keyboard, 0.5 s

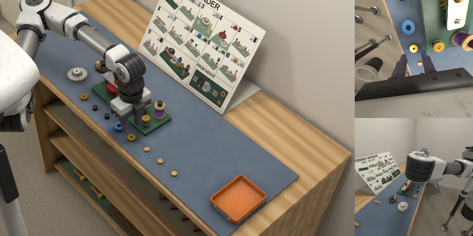R -75 1162 1079, 0 100 0, 73 0 68, 36. Base. Camera 1235, 4 72 69, 100 -5 0

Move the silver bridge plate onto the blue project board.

> a10 r50 w49 z5
